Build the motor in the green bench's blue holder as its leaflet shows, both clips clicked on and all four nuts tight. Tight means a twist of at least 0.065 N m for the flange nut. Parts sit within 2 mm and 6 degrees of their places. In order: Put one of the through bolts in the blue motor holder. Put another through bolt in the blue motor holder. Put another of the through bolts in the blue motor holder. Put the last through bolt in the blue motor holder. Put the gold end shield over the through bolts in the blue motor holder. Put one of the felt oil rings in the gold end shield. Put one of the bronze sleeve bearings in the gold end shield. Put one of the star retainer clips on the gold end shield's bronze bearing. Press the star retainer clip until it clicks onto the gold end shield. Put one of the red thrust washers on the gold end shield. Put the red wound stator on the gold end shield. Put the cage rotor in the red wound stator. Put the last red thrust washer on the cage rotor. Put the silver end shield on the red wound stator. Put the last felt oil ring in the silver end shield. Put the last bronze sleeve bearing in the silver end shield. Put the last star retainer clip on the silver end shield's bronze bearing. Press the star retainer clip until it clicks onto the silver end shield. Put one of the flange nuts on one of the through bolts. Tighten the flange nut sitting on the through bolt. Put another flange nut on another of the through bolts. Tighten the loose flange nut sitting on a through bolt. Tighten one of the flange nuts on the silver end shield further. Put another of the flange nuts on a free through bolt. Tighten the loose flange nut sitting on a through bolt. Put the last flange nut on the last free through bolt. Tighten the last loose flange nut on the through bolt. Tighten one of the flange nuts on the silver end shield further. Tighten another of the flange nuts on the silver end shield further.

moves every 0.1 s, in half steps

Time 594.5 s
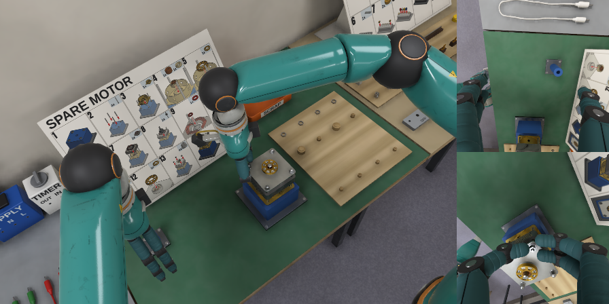C556 R497662349510599498492503600008t500486630i512511630m488513631e564608363 L450650307500600500444500583126t500576646i512426647m488426647e469609237

hold
hold
R501500496496458502500t500501500m500499500e500498500
R501500493492422500500
R501500496494442500500
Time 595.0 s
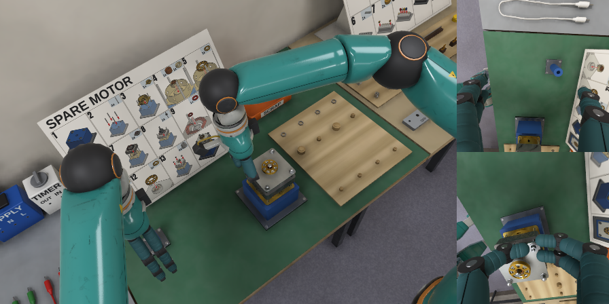C556 R497662348510599498459506591007t500487630i512511631m488512631e564609363 L450650307500600500444500583126t500576646i512426647m488426647e469609237

R500500500497478500500
hold
hold
Rt500504500i500496500m500496500
Rt500505500i500495500m500495500
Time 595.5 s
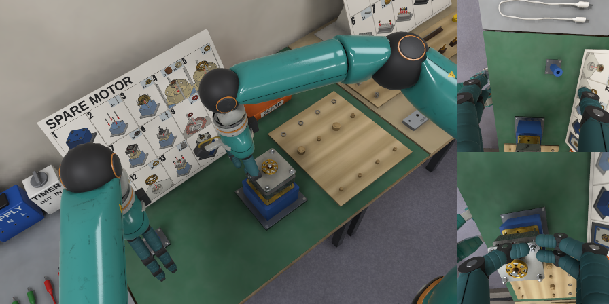C556 R497662348510599498455507589006t500488630i512511631m488511631e564609363 L450650307500600500444500583126t500576646i512426647m488426647e469609237

Ri500495500m500495500
Rt500499500i500495500m500499500
Rt500506495i500496497m500494496
Rt500513490i500492493m500489492
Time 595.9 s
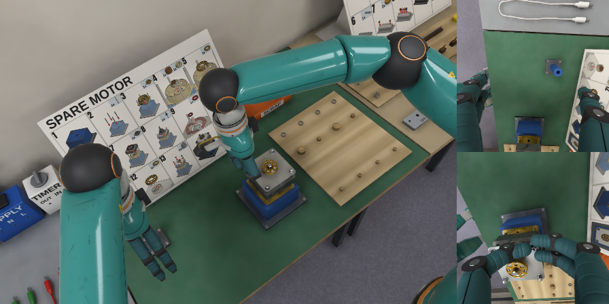C556 R497662348510599498455507589000t500490630i512505630m488509631e564609363 L450650307500600500444500583126t500576646i512426647m488426647e469609237

Rt500518486i500489491m500484489
Ri500491494
Rt500518486i500492496m500482489
Rm500481489
Rt500519486m500481488
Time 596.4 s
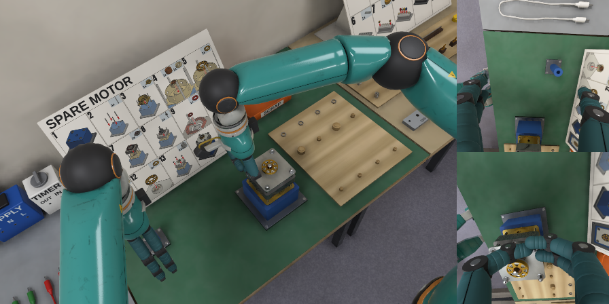C556 R497662348510599498455507589000t500491630i512499626m488510631e564609363 L450650307500600500444500583126t500576646i512426647m488426647e469609237

R499500501500504500500m500480488
R499502501503516500500
R497502503503528500500
R499502504503536500500
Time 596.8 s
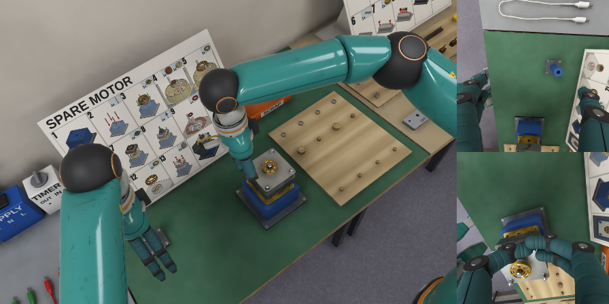C556 R497662348510599498468505595000t500492630i512499627m488510632e564609363 L450650307500600500444500583126t500576646i512426647m488426647e469609237

R499502504503538500500t500519485i500492495m500479487
R499502504504538498500
R499502504504536498500e500490494
R499502504503522500500
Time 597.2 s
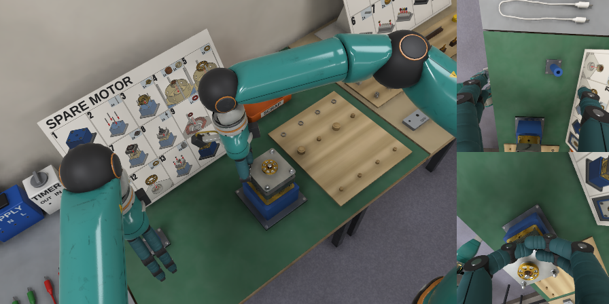C556 R497662349511599498494503600000t500492630i512498627m488511632e564608362 L450650307500600500444500583126t500576646i512426647m488426647e469609237

hold
R500502503500502500500
hold
Rt500515489i500494496m500483490
Rt500505497i500498499m500494497
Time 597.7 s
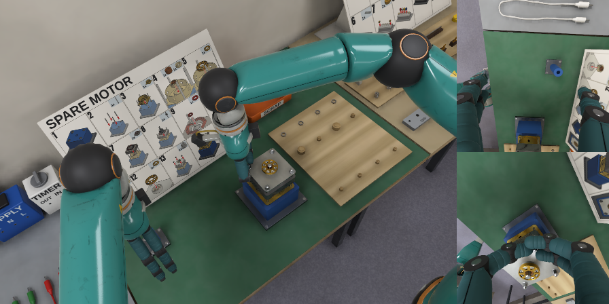C556 R497662349510599498495502600000t500492630i512498627m488511632e564607362 L450650307500600500444500583126t500576646i512426647m488426647e469609237

Rt500499500i500501500m500501500
Rt500498500i500502500m500502500
Rt500496500i500504500m500504500
Rt500496499i500509501
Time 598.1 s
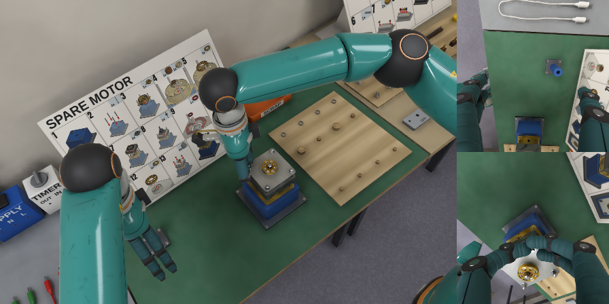C556 R497662349510599498495502600001t500489631i512501627m488513632e564607362 L450650308500600500444500583126t500576646i512426647m488426647e469609237

Ri500510502m500500499
Rt500499499i500508502
Ri500505502
Rm500499499
hold
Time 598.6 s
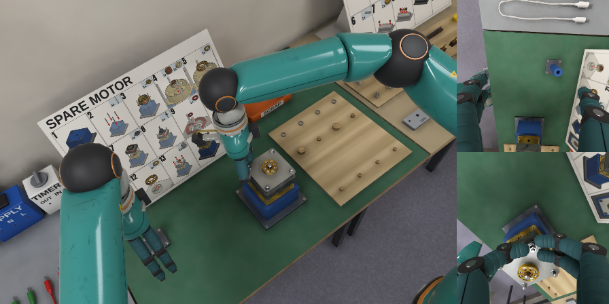C556 R497662349510599498495502600007t500487629i512511630m488512631e564607362 L450650307500600500444500583126t500576646i512426647m488426647e469609237

Ri500501501
hold
R500496500
R500482500
R500464500t500496500i500505500m500504500
R500450500502500504500t500488501i500513500m500512500
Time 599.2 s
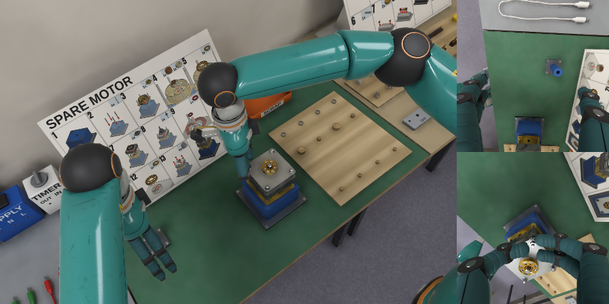C556 R497658349510599498495502600009t500486629i512512631m488513631e564606361 L450650308500600500444500583126t500576646i512426647m488426647e469609237

R501444499500500508500t500480501i500521501m500520501
R503442500502500510500t500483502m500517501
R509444502503502511500t500501499i500499499m500500499
R529452507502500510500t500499499i500501499m500502499
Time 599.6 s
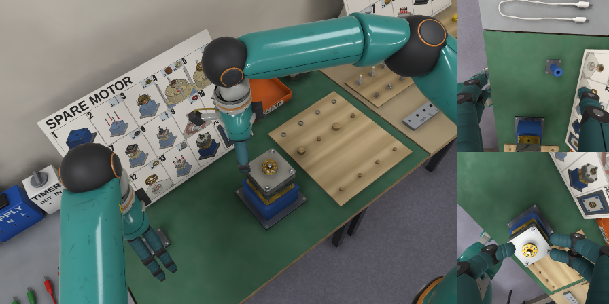C556 R497646349503600500496500600043t500469631i512529631m488529632e568600362 L450650307500600500444500583126t500576646i512426647m488426647e469609237

R553462513500500506500t500494504i500509508m500509508e559470534
R578478518500500503500t500485513i500516515m500515515e578476545
R596492521t500478514i500520513m500520513e589486553
R603500522t500472510i500525507m500525507e595496553
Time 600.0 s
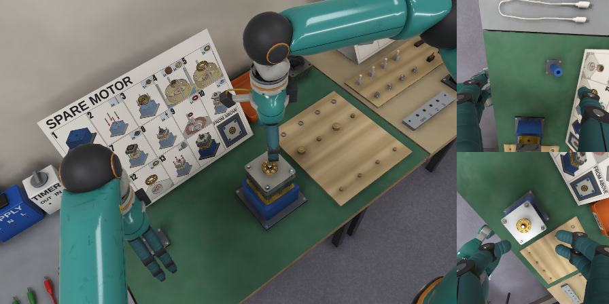C556 R513641353499600501495499600068t500457642i512543644m488543644e584595372 L450651307500600500444500583126t500576646i512426647m488426647e469609237

R605498524499500499500t500473504i500528502m500529502e596498546
R605500524t500480502i500523501m500523501e597502538
R605500524t500486500i500514500m500514500e598506531
R602500524t500493499m500505500e599510524
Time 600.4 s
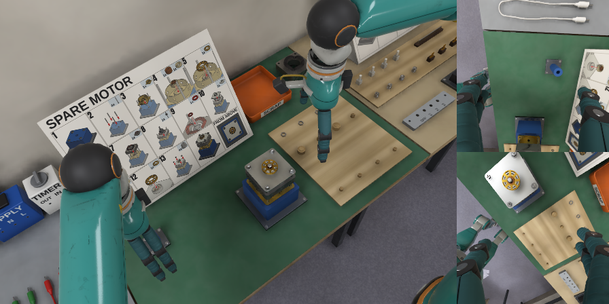C556 R536641358499600501495499600126t500428646i512573647m488573647e606596381 L450650307500600500444500583126t500576646i512426647m488426647e469609237

R602500524e599514518
R605500524e601518513
R602498524499500499500e601520507
R593498522e591522501
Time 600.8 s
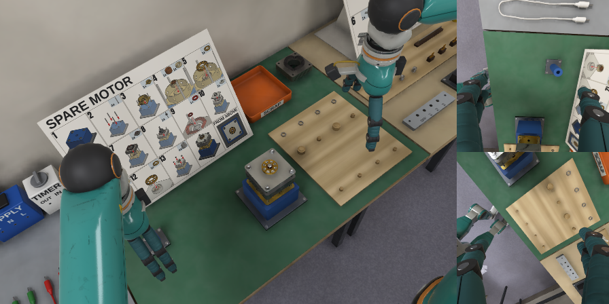C556 R558641364499600500495500600126t500425645i512574647m488574647e628599384 L450650307500600500444500583126t500576646i512426647m488426647e469609237

R576500517e573520496
R544500510
hold
hold
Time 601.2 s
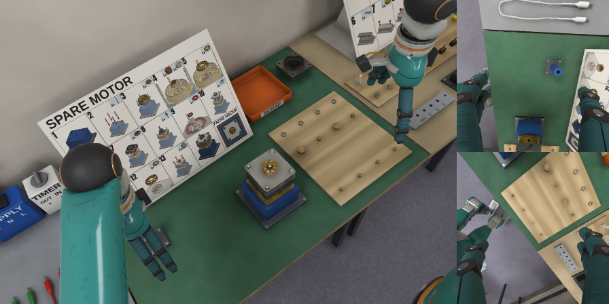C556 R569641366499600500495500600126t500425645i512574647m488574647e639602383 L450650307500600500444500583126t500576646i512426647m488426647e469609237

hold
hold
hold
hold
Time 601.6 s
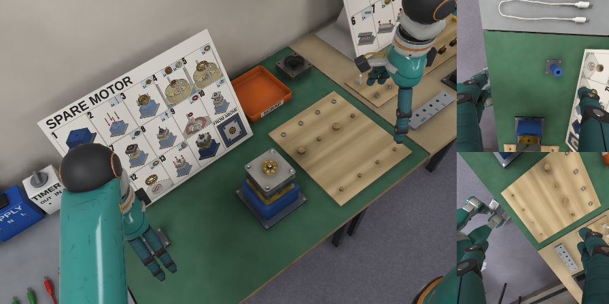C556 R569641366500600500495500600126t500425645i512574647m488574647e638602383 L450650307500600500444500583126t500576646i512426647m488426647e469609237

hold
hold
hold
hold
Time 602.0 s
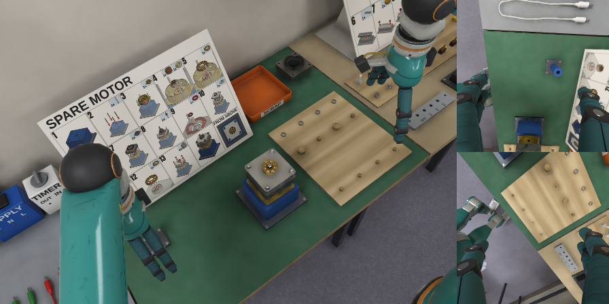C556 R569641366500600500495500600126t500425645i512574647m488574647e638602383 L450650307500600500444500583126t500576646i512426647m488426647e469609237

done
